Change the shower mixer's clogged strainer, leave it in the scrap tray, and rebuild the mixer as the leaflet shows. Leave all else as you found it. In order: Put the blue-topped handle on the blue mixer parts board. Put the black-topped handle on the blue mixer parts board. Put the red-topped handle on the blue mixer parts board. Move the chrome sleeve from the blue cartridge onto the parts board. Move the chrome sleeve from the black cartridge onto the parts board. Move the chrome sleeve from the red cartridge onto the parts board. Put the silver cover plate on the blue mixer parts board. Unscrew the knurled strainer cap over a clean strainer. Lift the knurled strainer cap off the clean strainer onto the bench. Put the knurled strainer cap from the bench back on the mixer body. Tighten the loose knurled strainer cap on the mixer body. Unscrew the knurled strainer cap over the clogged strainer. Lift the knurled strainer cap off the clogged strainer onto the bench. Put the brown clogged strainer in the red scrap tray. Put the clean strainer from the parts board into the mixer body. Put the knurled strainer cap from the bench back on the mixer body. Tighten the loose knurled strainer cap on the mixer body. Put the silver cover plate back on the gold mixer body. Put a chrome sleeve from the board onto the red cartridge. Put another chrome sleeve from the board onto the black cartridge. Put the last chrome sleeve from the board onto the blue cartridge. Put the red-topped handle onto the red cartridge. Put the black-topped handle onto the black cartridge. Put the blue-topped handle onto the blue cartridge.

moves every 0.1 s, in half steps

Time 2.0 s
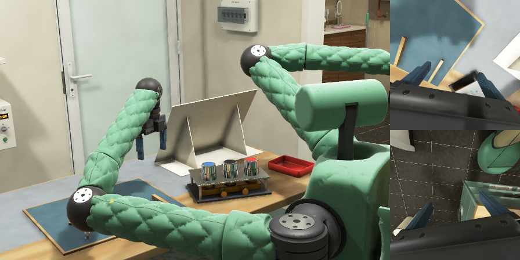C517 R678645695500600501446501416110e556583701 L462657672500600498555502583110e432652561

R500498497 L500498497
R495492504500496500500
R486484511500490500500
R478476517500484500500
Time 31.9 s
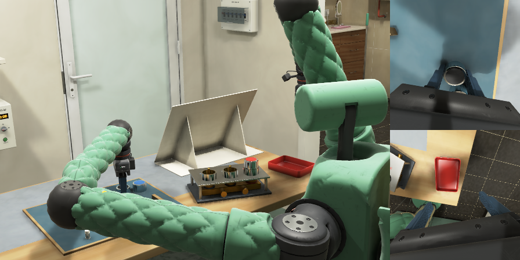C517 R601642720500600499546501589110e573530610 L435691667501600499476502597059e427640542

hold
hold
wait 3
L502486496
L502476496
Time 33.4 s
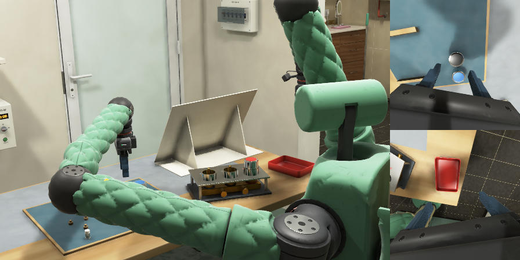C517 R601642720500600499546501589110e573530610 L439670667501600499476502597066e429630543

L562456503
L572468505
L580476506e509486525
L584482504
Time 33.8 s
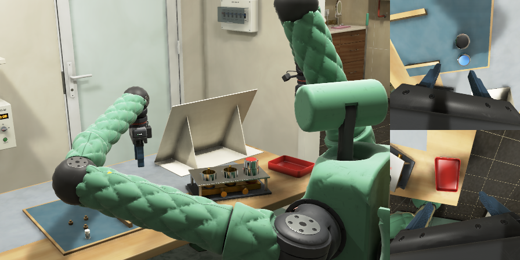C517 R601642720500600499546501589110e573530610 L453663669501600499476502597066e431625546

L591484503
L594486504
L591482503e516488533
L591482503
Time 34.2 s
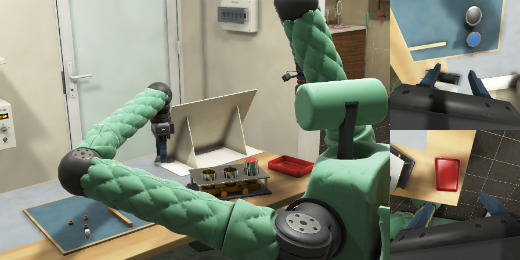C517 R601643720500600499546501589110e573530610 L472660670501600499476502597066e433622552

L592482505
L595482505
L592484502
L592484502e522486539
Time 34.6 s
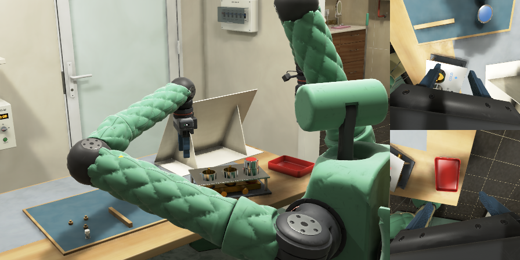C517 R601643720500600499546501589110e573530610 L491657671501600499476502597066e437618559

L591484501
L591482501
L594482501
L594484501
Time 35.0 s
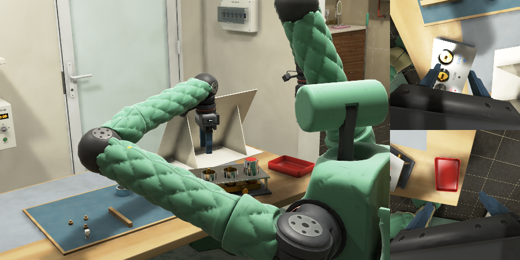C517 R601643720500600499546501589110e573530610 L510654672501600499476502597066e443614568

L594484501
L591484501
L586486500
L583488500e532484541
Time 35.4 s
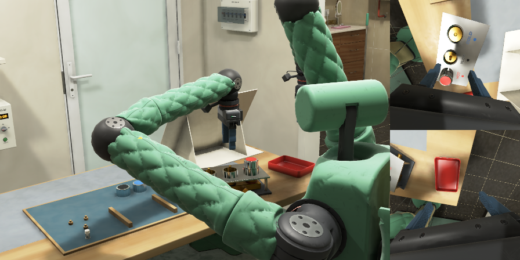C517 R601643720500600499546501589110e573531610 L529651673501600498476502597066e450610577

L576496500
L570506499
L553528500
L537544499
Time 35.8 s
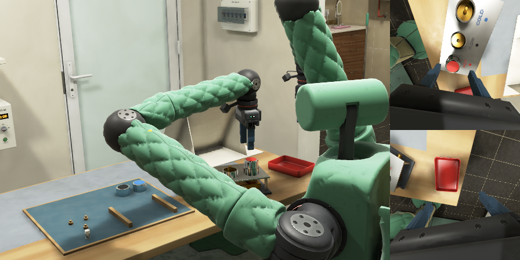C517 R601643720500600499546501589110e573530610 L543654673501600498476502597066e456608585

L516552498
L508552497
L502548496
L500542497
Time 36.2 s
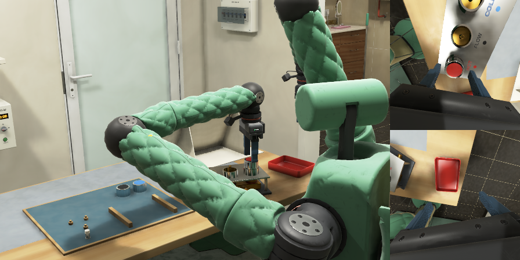C517 R601643720500600499546501589110e572530610 L545665673501600498476502597066e455613587

L500534497
L500526497
L500514497
hold
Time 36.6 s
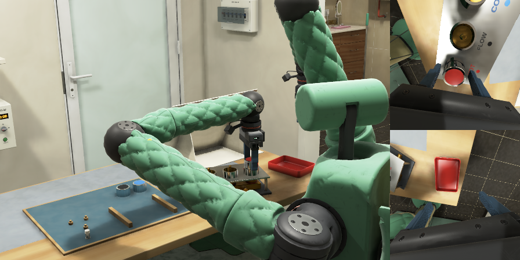C517 R601643720500600499546501589110e573530610 L545671673501600499476502597066e454617588

hold
L502494496
L502492496500500500460
L502494496500500500460
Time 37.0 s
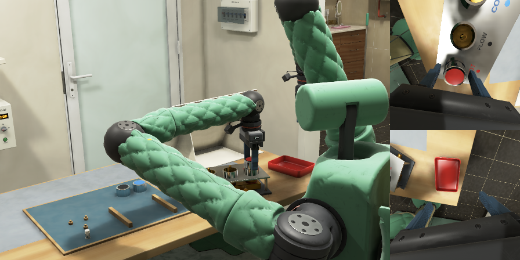C517 R601643720500600499546501589110e573530610 L545670673501600498476502597066e454616588

L502496499500500500460
L502496499500500500460
L502496499502500499490
L500496497503500500490
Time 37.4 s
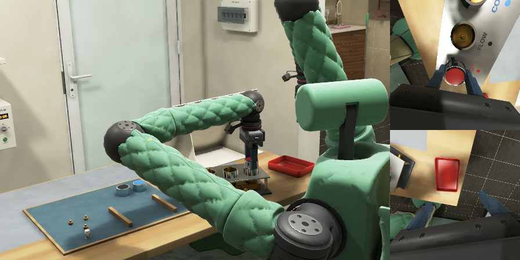C517 R601643720500600499546501589110e573530610 L545671673502600499476502597046e454616588

L500496497501500502490
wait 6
L502494499
L502492499
L502490499
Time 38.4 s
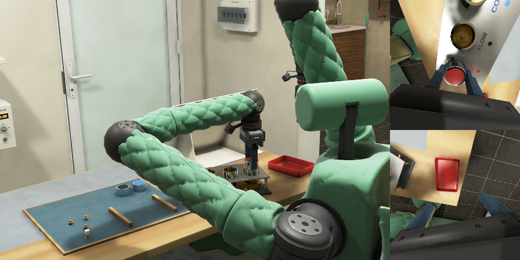C517 R601643720500600499546501589110e573530610 L545670673501600498476502597046e455616588

L502486499
L502482499
L500480497
L500482497
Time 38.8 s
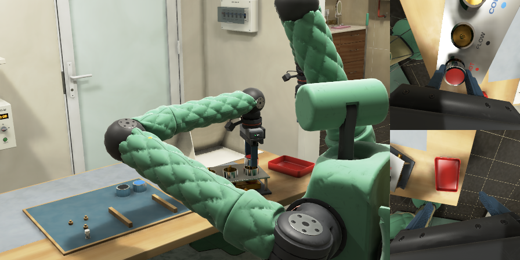C517 R601642720500600499546501589110e573530610 L545668673501600499476501597046e455615588

L500478497
L500474497
L500468497
L499462498
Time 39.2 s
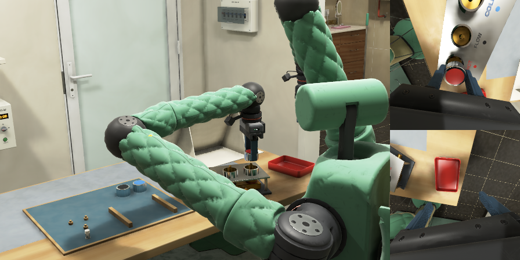C517 R601643720500600499546501589110e573530610 L545663673501600499476501597046e455613587

L496458498
L482458496e496486485
L468462494
L451474492
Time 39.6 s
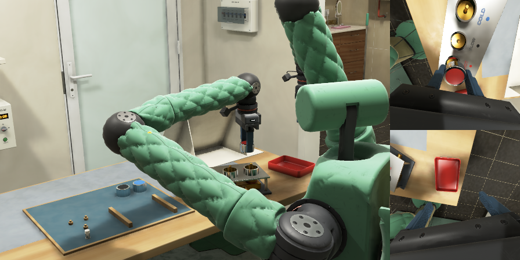C517 R601643720500600499546501589110e573530610 L540655673501600499476501597046e455609584

L441490489
L433500486
L431500485
L428502485
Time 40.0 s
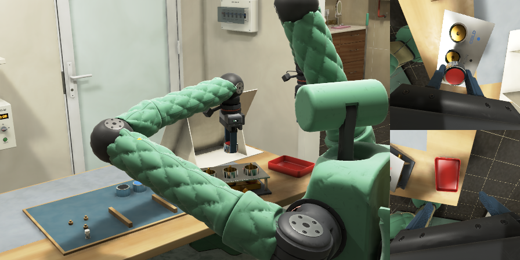C517 R601643720500600499546501589110e573530610 L526655671501600499476501597046e448611576

L425504484
L419506486
L416506489
L411506490
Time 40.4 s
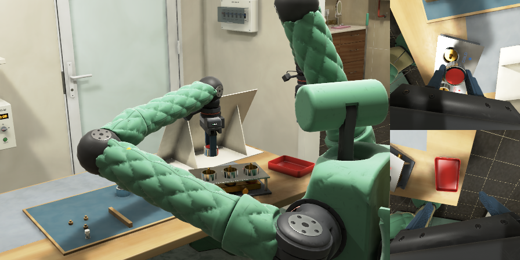C517 R601643720500600499546501589110e573530610 L509657669501600499476501597046e441615566

L411506490e470520455
L407506488
L409504487
L408506485
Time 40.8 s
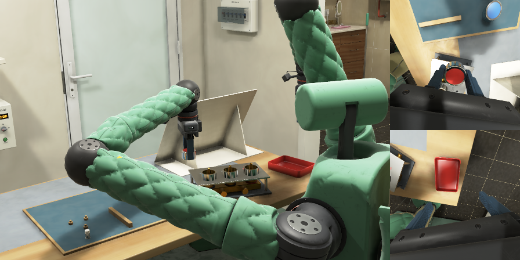C517 R601643720500600499546501589110e573530610 L490659666501600499476501597046e436619556

L405506485
L405508487
L402508487e482522461
L403506486
